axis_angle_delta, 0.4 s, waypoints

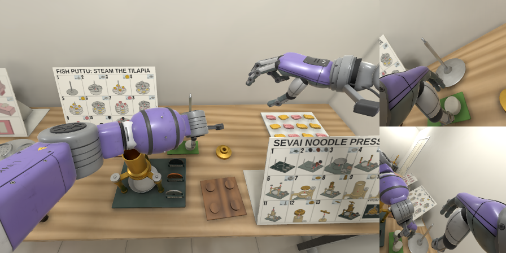R 449 -183 362, 32 38 -87, 56 66 50, 60, tips 15 10 124, 24 85 125, 7 85 125, -10 40 66. L 531 -2 70, 0 0 -100, -97 -26 0, 59, tips 15 -10 125, 24 -84 125, 6 -84 125, -10 -40 67. Base. Head 0 48. Camera 99 0 620, 67 0 -74, 0 -100 0

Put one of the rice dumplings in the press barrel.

right position: 0.0 0.0 0.0; gripper: 5.9; index: 0.0 0.0 0.0; ring: 0.0 0.0 0.0
left position: 0.0 0.2 -4.4; rotation: 0.48 -0.86 -0.13 0.6; thumb: 0.0 0.0 0.0; index: 0.0 0.0 0.0; middle: 0.0 0.0 0.0; ring: 0.0 0.0 0.0
base: 0.0 0.0 0.0
head: 0.0 -0.1
